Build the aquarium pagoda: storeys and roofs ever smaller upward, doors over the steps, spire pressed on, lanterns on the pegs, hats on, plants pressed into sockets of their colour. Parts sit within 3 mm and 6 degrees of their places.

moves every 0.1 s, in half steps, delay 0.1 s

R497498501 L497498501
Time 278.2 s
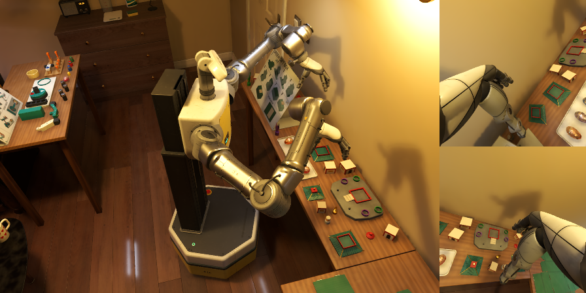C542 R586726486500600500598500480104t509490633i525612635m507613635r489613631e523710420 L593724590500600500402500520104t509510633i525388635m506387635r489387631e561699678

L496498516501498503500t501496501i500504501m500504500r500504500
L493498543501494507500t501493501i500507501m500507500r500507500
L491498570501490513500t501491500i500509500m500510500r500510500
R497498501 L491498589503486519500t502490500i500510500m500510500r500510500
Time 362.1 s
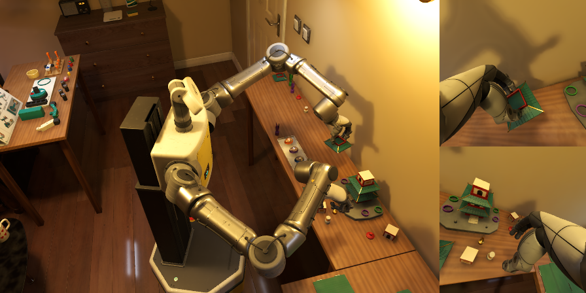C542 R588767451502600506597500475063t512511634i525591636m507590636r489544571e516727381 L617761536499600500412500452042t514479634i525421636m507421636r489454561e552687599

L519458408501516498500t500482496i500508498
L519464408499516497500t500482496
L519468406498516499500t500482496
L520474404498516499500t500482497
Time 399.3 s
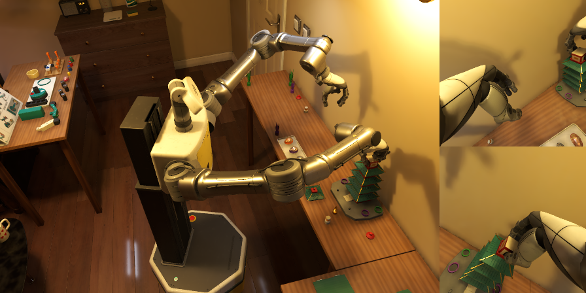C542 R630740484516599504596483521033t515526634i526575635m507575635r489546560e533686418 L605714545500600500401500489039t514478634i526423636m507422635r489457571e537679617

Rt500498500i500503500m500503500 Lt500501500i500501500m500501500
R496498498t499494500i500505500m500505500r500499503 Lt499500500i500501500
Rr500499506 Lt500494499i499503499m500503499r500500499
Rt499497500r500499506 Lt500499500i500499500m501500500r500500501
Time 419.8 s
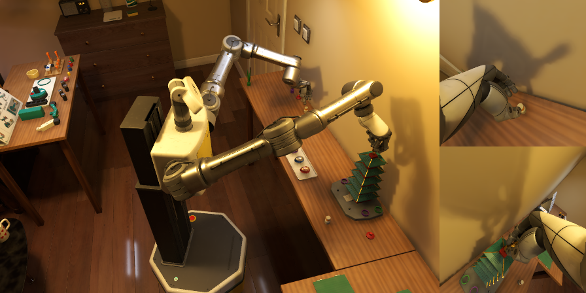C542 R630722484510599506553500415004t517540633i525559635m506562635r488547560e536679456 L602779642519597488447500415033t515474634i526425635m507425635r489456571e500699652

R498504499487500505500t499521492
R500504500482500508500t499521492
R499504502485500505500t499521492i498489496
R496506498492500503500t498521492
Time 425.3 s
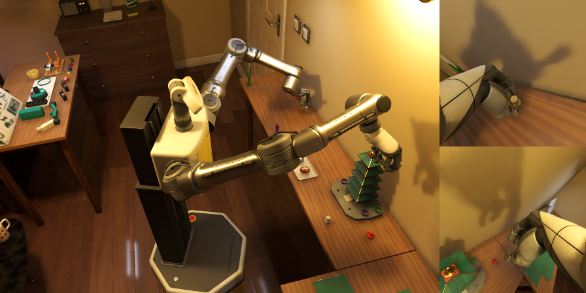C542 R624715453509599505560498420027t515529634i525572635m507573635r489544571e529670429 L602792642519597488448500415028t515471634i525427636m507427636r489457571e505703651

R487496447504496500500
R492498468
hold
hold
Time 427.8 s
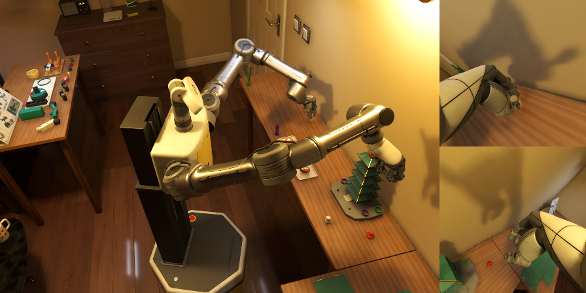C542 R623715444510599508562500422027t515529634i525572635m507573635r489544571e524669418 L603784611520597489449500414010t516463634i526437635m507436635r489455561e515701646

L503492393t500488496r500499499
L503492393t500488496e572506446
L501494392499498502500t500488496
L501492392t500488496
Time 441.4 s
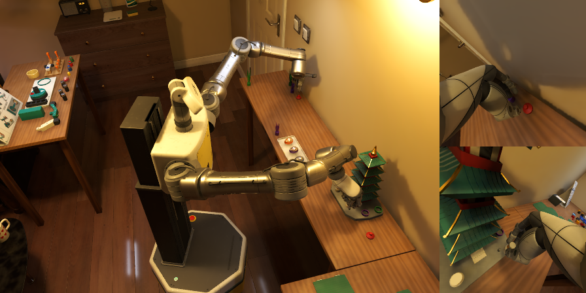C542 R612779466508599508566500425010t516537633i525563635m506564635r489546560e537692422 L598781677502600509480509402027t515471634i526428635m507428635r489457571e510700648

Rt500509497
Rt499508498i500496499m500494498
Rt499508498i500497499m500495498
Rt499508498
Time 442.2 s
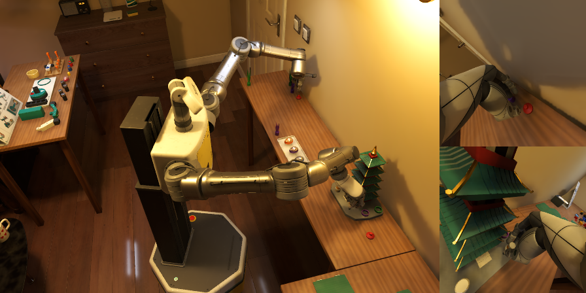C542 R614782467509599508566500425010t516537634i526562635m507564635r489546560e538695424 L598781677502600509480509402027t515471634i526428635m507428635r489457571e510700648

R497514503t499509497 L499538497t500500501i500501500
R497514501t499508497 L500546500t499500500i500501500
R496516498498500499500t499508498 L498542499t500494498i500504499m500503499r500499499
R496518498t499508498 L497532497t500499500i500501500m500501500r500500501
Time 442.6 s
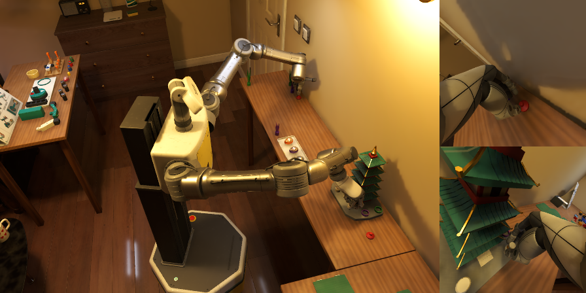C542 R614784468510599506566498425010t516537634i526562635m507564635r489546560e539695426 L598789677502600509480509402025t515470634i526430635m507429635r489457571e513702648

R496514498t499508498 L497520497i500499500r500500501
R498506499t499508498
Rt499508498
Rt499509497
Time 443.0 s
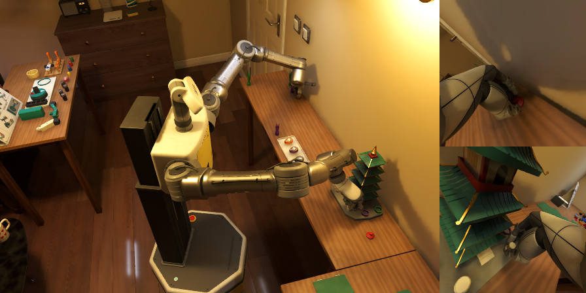C542 R614787468510599506566497425010t516536634i526562635m507564635r489546560e540697427 L599794677502600509480509402023t515469634i526430635m507430635r489457572e514704647

Rt499508497
Rt499504499i500499500m500497499 Lt501496500i500503500m500503500
Rt500500501i500499500m500499500 Lt501495500i500504500m500504500
Rt500499500i500501500m500501500 Lt501495500i500504500m500504500
Rm500501500 Lt501495500i500504500m500504500
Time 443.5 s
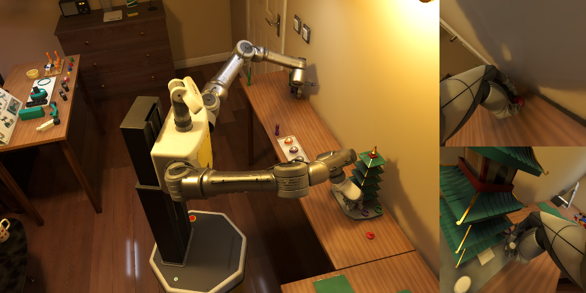C542 R614787468510599506566497425011t516536634i526563635m507564635r489546560e540697427 L598794677502600509480509402017t516466634i526432635m507433635r489457572e514704647

Rt500499500i500502500m500501500 Lt501496500i500504500m500504500
Rt500499500i500502500m500502500 Lt501496500i500504500m500505500
Rt499495500i500505500m500506500r500500501 Lt501496500i500505500m500505500
Rt499495500i500507500m500507500r500498505 Lt501496500i500505500m500505500
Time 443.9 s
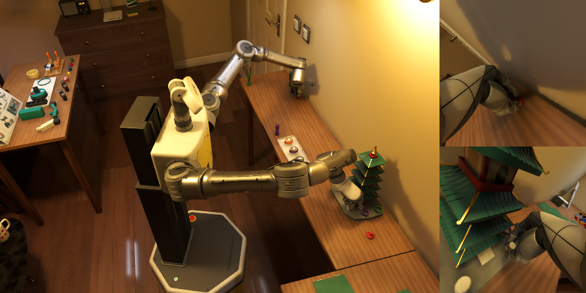C542 R614788468510599506566497425015t516534634i526564635m507566636r489546560e540697427 L598794677502600509480509402007t517461634i526437635m507438635r489457572e514704647

Rr500499506 Lt500499500i500501500m500501500
Rm500502500r500499506 Lt501494498i499502499m500501499r500500499
Rr500499506 Lt501490496i498504498m500503498r500500497
Ri500501500 Lt501488496i498506498m500505498
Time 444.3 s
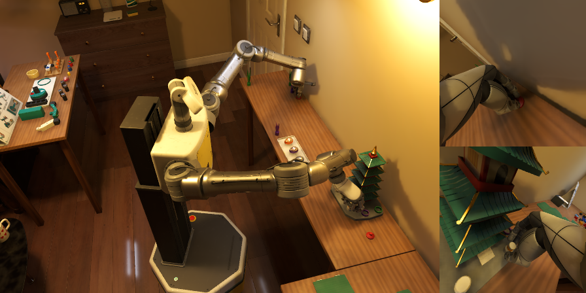C542 R614788468510599506566497425026t515529634i526571635m507573636r489545566e540697427 L598794677502600509480509402005t517460635i526438636m507440636r489457571e514704647

R497488497r500499503 L497488497t501490496m500505497r500500497
R498472495 L499468493t501489497i499507498r500500497
R497460481500498500500 L500458474t501489497m499504498r500500497
R496458462499494502500 L500462444500502500500t501489497r500500497
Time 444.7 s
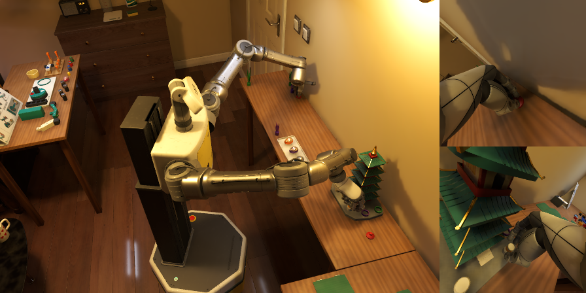C542 R614786468510599506566497425027t515529634i526572635m507573636r489543571e539696426 L598792677502600509480509402003t517458634i526438636m507441635r489457568e513703648

R497466445499494502500 L502470416500504500500t501490496i498507497r500499497
R499478435499492502500 L503476399500504500500t500490497i498508497r500499497
R499484428498492504500 L503480393499504502500t500490497r500499497
R499486428498492504500 L504482391499504502500t500490496m500502499e535492478
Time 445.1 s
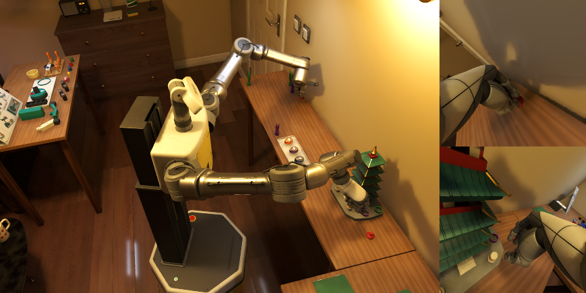C542 R614778457509599505570497428027t515529634i526572635m507573636r489543571e535691417 L599785661503600509478509403002t517458634i526438636m506442634r489456563e513700647

R499486430499492502500 L504484391500506500500t500490496r500499498e539488473
R497486429499492502500 L504484391t500490496e542494472
R498486428498492504500 L502482390499504502500t500490497r500498499e545496469
R499486428498492504500 L502482390499506502500t500490497
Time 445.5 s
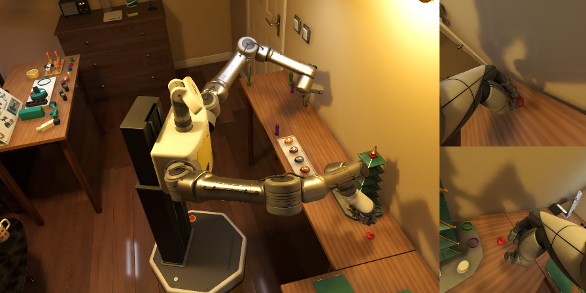C542 R614775442506600505574499433027t515529634i526572635m507573636r489543571e529690406 L601781638503600509474510404002t517458634i526438636m506442634r489455561e520698643

R498486428497492501500 L504482391499506502500t500490497
R497484429497492501500 L503482393499504502500t500490496
R499484430499492502500 L503482393499504502500t500490496
R499486430499492502500 L504482391500506500500t500490497
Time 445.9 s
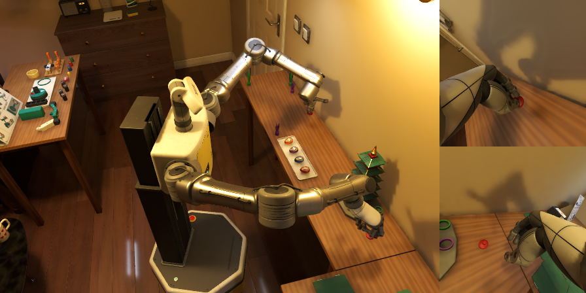C542 R614773426504600503578499438027t515529634i526572635m507573636r489543571e523690397 L602778615503600509471509405002t517458634i526438636m506442634r489453560e529697635

R497488429497492501500 L503482393t499490497
R498486428497492501500 L503482393500504500500t499494498i499506497m501500500e554494438
R498486428499494502500 L503482393499506502500t499493498e555494430
R499486430499492502500 L503482393499506502500t499493498i499506498
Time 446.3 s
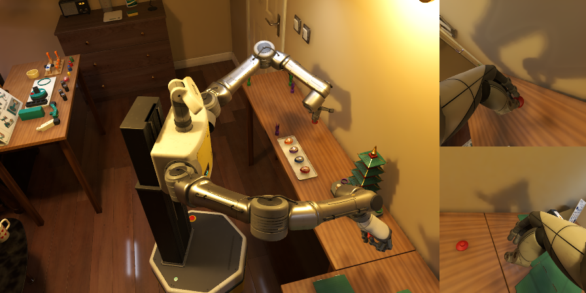C542 R615770411502600502582499443027t515529634i526572635m507573636r489543571e517691389 L603774592503600509468510406002t517458634i526439635m506442634r489453560e540696624

R498486436497492501500 L503482393t499492498m500501500
R499488445497494501500 L503484393498504499500t499493498
R498492462 L503484393498506499500t499492497i498507498m500502499
R498494484 L502482395500506500500t499490497m500503499e540496415
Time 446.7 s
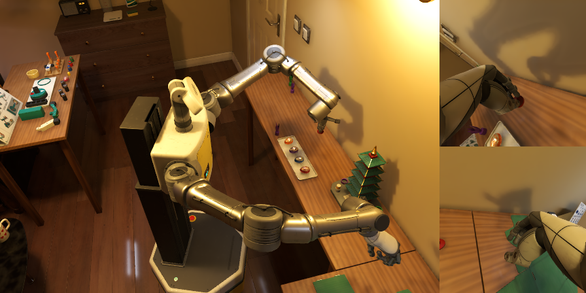C542 R615768397500600501585500447027t515529634i526572635m507573636r489543571e512693383 L604771568503600509464509407002t517458634i527438635m507441635r489453560e550695609

L502486395500506500500t499490496i498508497e534482403
L504490396t499490496e529484399
L502494395500504500500t499490497e524490400
R497498501 L502498395500506500500t499489497e520492396
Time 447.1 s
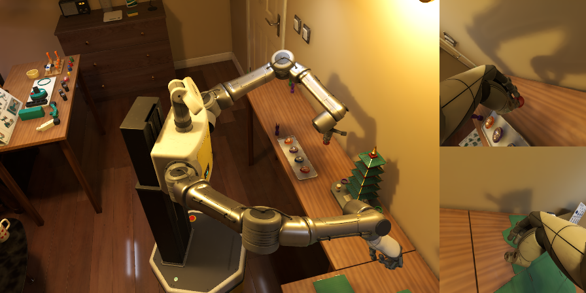C542 R615767395500600501585500447027t515529634i526572635m507573636r489543571e512693382 L606768545503600509461509408002t517458634i527439635m507442635r489453560e557692590

L503504393498506499500t499489497e517502397
L504510396498506499500t500489496
L504514396t499489496
L504516396498506499500t499489496
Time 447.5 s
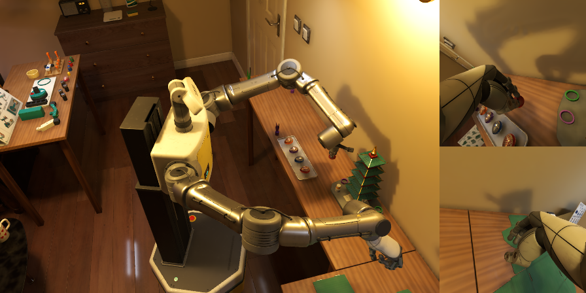C542 R615767395500600501585500447027t515529634i526572635m507573636r489543571e512693382 L607769522503600509457509410002t517458634i527439635m507442635r489453560e561692568

L503516399t499490497
L502514408499504497500t499490497
L502520427499504497500t499489496
L501530455t500489496
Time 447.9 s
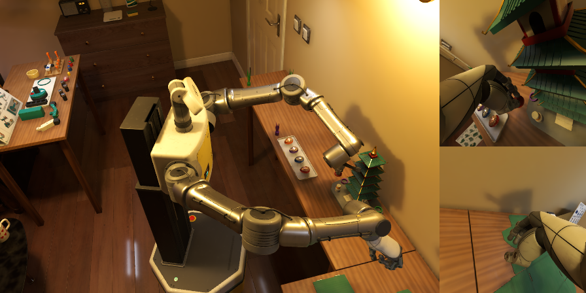C542 R615767395500600501585500447027t515529634i526572635m507573636r489543571e512693382 L608773502503600509455509411002t517458634i527439635m507442635r489453560e561698547

L500528478498502499500t500489496
L500514496498502499500t499490497
Lt499490497
Lt500489496
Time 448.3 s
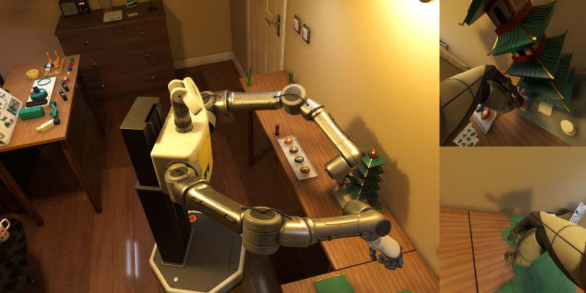C542 R615767395500600501585500447027t515529634i526572635m507573636r489543571e512693382 L609778492503600508453509412002t517458634i527439635m507442635r489453560e561702540

Lt500489496
Lt500489496
Lt500490497
Lt500490497
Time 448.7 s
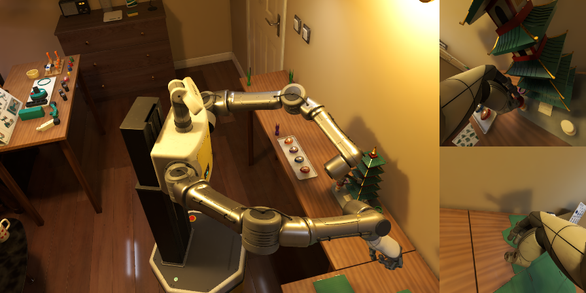C542 R615767395500600501585500447027t515529634i526572635m507573636r489543571e512693382 L608778492504600508453509412002t517458634i527439635m507442635r489453560e561702540

Lt500490497
R498496506 L498498506t500489496
R497496507 L497498507t500489496
R498496506 Lt500489496
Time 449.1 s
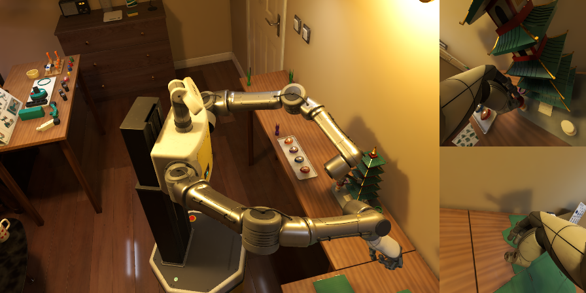C542 R615767395500600501585500447027t515529634i526572635m507573636r489543571e512693382 L608778493504600508453509412002t517458634i527439635m507442635r489453560e561702541

Lt500490497
Lt500490497i497508497
Lt500490497
L497504503499500502500t500489496
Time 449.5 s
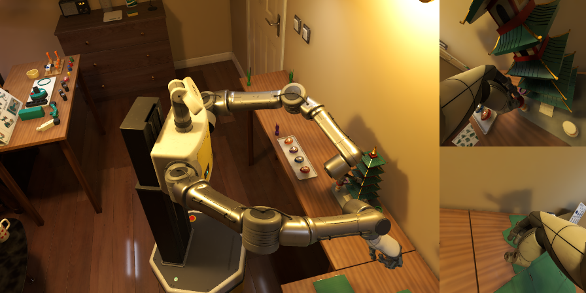C542 R615767395500600501585500447027t515529634i526572635m507573636r489543571e512693382 L608778493504600508453509412002t517458634i526439635m507442635r489453560e561702541

L495508502497500503500t500489496
L495512502497500503500t500489496
L497512503t500489496
L497510503t499489496
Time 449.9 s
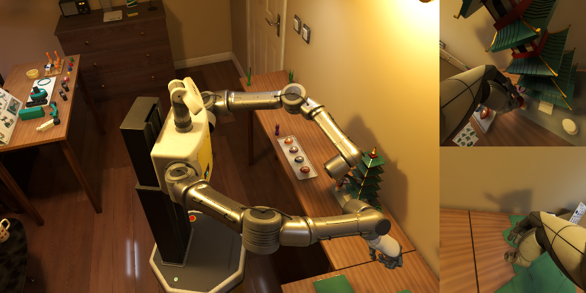C542 R615767395500600501585500447027t515529634i526572635m507573636r489543571e512693382 L608780493502600507453507412002t517458634i525439635m507442635r489453560e561703542

L499508502t499489496
Lt499489497
Lt499489497
L497500503t499489496
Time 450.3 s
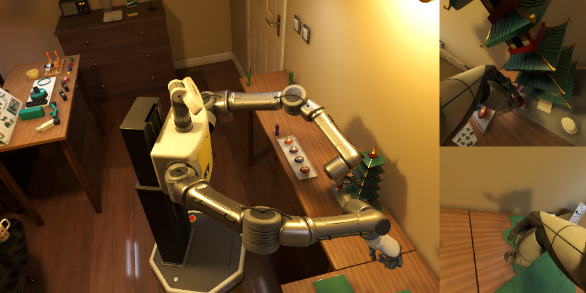C542 R615767395500600501585500447027t515529634i526572635m507573636r489543571e512693382 L608782493502600507453507412002t517458634i525439635m507442635r489453560e561704541

Lt499489496
Lt499489496
Rt500502500i500499500m500497500 Lt499493498i499505498m500501500
Rt500503499m500498499 L498500504t500498500i500501500
Rt500501500i500501500m500499500 Lt500501500i500499500m500499500
Ri500501500
Rt500503500i500499500m500498500 Lt500501500i500499500m500498500
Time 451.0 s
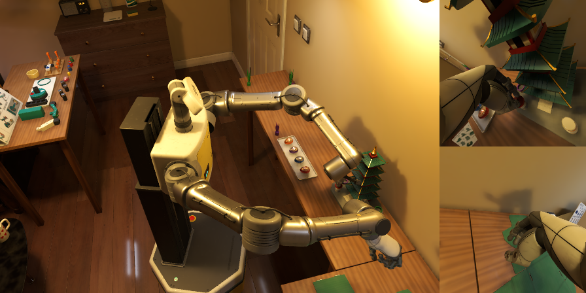C542 R615767395500600501585500447024t515531634i526572635m507571635r489543571e512693382 L608782493502600507453507412004t517460635i526438636m507442635r489453560e561704542

Rt501508498i499496499m500495498r500500497 Lm500498500
Rt500499500i500501500m500499500r500500499 Lt500503500i500496500m500495500
Rt499497501i500500501m500502501r500500501 Lt499508499i500492499m500490500r500502504
Rt499496501 Lr500503507
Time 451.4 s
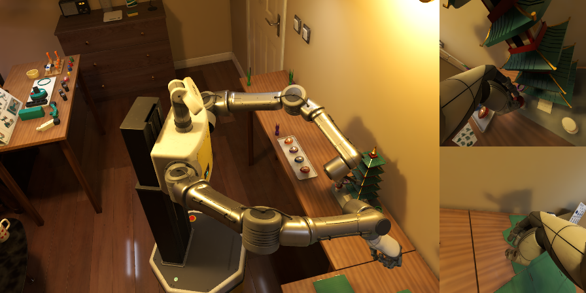C542 R615767395500600501585500447017t516535633i525570635m507568634r489543569e512693382 L608782493502600507453507412008t517461635i526436636m507439635r489453560e561704542

Lt499505500i500497500r500503507
Lr500501506
Li500501500r500500504
R499500508 L498494504i500501500
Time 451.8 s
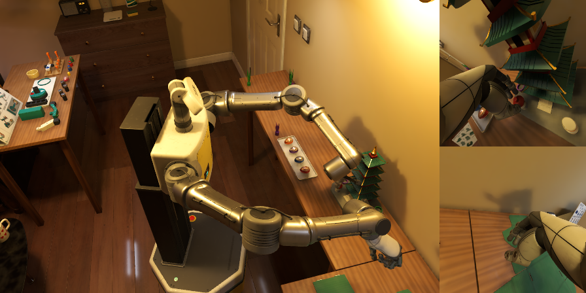C542 R615767395500600501585500447023t515531634i525571636m507570636r489543571e512693382 L608782493502600507453507412023t515469634i526429635m507431635r489457568e561704542

R506504528 L498476506
R512508550 L498460514499498497500r500500501
R517512570e541502541 L498460536494494493500
R518514581 L497468559491490490500
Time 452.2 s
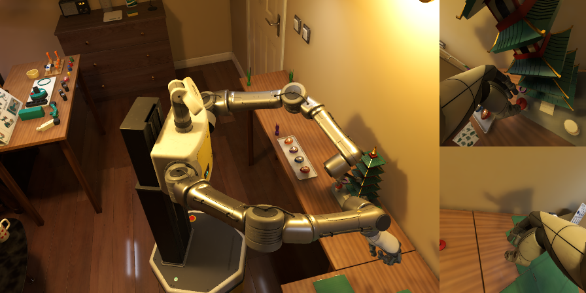C542 R616769400500600501585500447023t515531634i525571636m507570636r489543571e515693385 L608778494503600506454507412022t515469634i526430635m507431635r489456571e561702543

R521516589 L496480572492488488500
R523520592499498502500 L495486576493486486500
R521520589 L495490576493486486500
R520518586 L496492576493486486500
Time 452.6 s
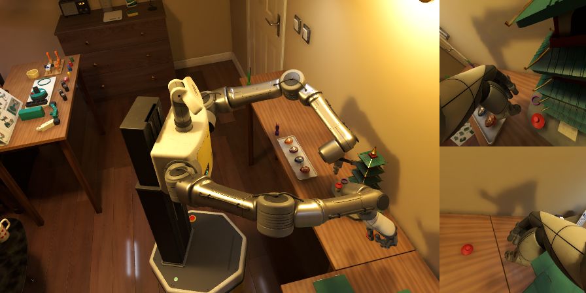C542 R621773419500600501585501448023t515531634i525571636m507570636r489543571e524694396 L608773508512599501462505408022t515469634i526430635m507431635r489456571e562696559

R519516579 L496492576493486486500
R515518567 L496490576493486486500
R509526545 L495492576495486487500
R503528523 L495492576495486487500
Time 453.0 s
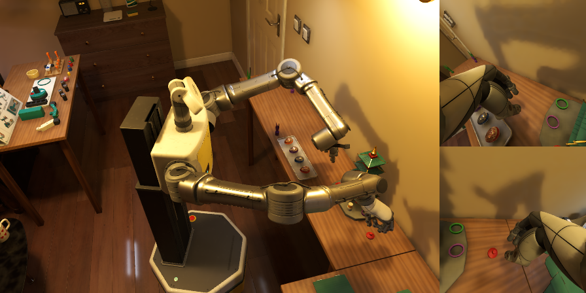C542 R625777435499600500585501448023t515531634i525571636m507570636r489543571e532697407 L608771524523597496472503404022t515469634i526430635m507431635r489456571e560692575

R499518508 L495492574495486485500
L495490574495484485500
L493490573495484485500
L495492574498486484500
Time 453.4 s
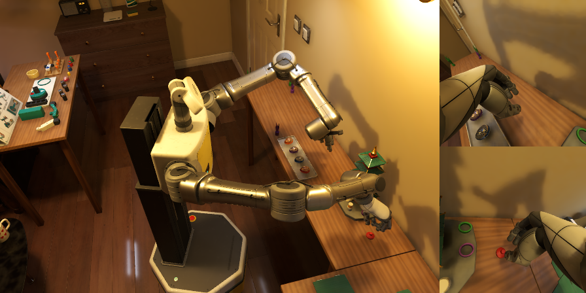C542 R626781439499600500585501448023t515531634i525571636m507570636r489543571e534699409 L607770540534594495482501402022t515469634i526430635m507431635r489456571e557690590

R498498499 L496492572498486484500
L497492570497486486500
L496492561499488487500
L496494546500490489500
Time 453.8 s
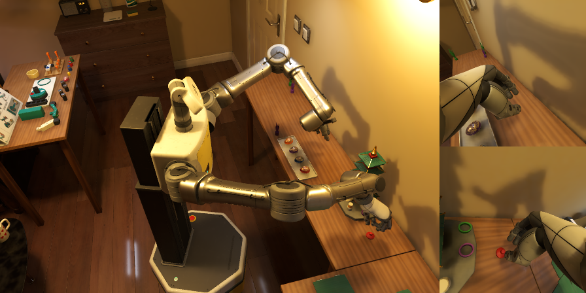C542 R626781439499600500585501448023t515531634i525571636m507570636r489543571e534699409 L607768556546589497493500400022t515469634i526430635m507431635r489456571e552689602

L497496523
L498496506
hold
hold
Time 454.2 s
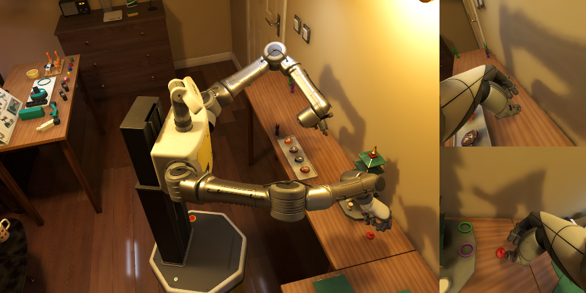C542 R626781439499600500585501448023t515531634i525571636m507570636r489543571e534699409 L607768563550587499497500400022t515469634i526430635m507431635r489456571e549689607

hold
hold
R497498497 L497498497
L498498495
hold
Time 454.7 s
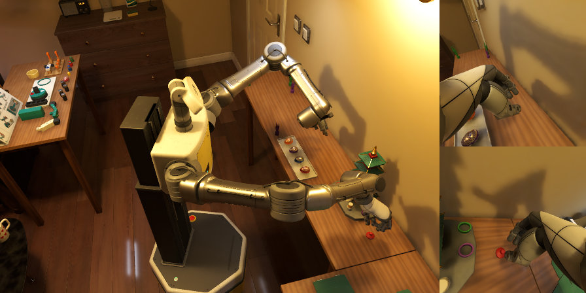C542 R626781438499600500585501448023t515531634i525571636m507570636r489543571e534699409 L607767562550587499497500400022t515469634i526430635m507431635r489456571e550689606

hold
hold
R497514497
R498532495
R500544496
